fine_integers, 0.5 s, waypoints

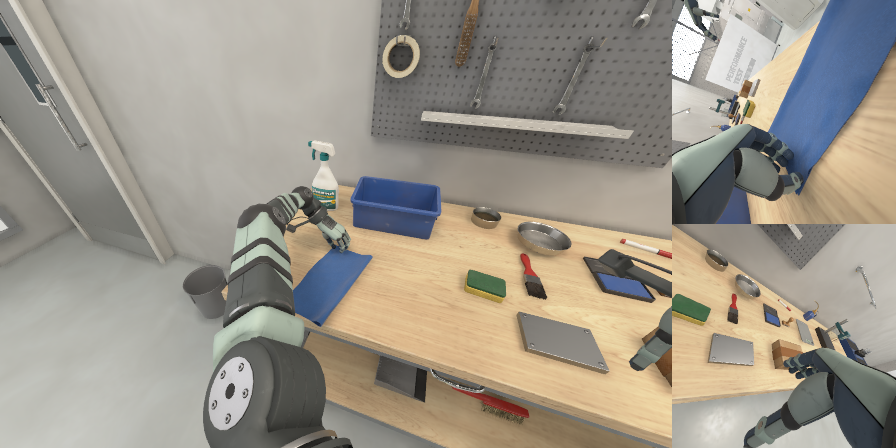R 528 54 267, 0 0 -100, 100 0 0, 81, tips 13 -10 103, 18 89 104, 3 90 105, -11 90 102. L 366 644 14, 23 4 -97, -50 86 -9, 18, tips 12 -25 104, 18 -56 105, 4 -56 106, -10 -55 102. Camera 90 80 584, 35 72 -60, 90 -43 0
52839,5434,26710,-22209,-22213,15,8060,1251,-1033,10330,1776,8897,10428,330,8962,10529,-1056,8988,10218,36576,64358,1384,-7632,28037,-395,1811,1190,-2511,10397,1759,-5592,10504,351,-5571,10563,-1020,-5512,10247

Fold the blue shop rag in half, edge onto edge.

52926,5593,26641,-22211,-22220,59,8060,1251,-1032,10330,1776,8897,10428,329,8961,10529,-1056,8988,10219,36424,64657,968,-7785,28065,-490,569,1314,-3533,10104,1760,-4960,10310,353,-5074,10374,-1020,-5028,10247
